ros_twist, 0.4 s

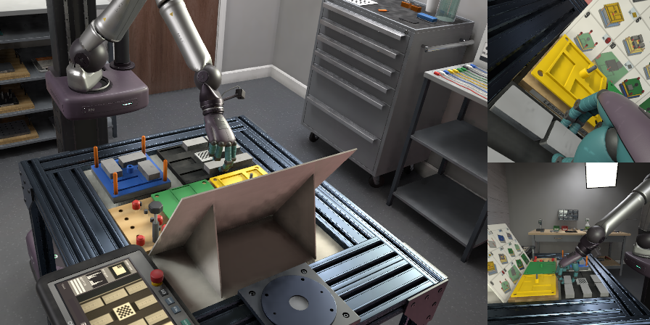R 580 198 877, 0 -12 -99, 100 1 0, 32, tips 15 22 124, 24 69 126, 6 69 126, -10 40 66, -21 39 59. Base. Camera 1597 -443 1643, -69 49 -53, 53 84 9

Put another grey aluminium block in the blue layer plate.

twist: {linear: {x: 0.000, y: 0.000, z: 0.000}, angular: {x: 0.00, y: 0.00, z: 0.00}}
gripper: {position: 0.013}
thumb: {thumb_x: 0.005, thumb_y: 0.059, thumb_z: -0.018}
index: {index_x: -0.005, index_y: -0.030, index_z: -0.009}
middle: {middle_x: -0.002, middle_y: -0.030, middle_z: -0.011}
ring: {ring_x: 0.000, ring_y: 0.000, ring_z: -0.010}
little: {little_x: -0.001, little_y: 0.001, little_z: -0.007}
cmd_vel: {linear: {x: 0.000, y: 0.000}, angular: {z: 0.000}}
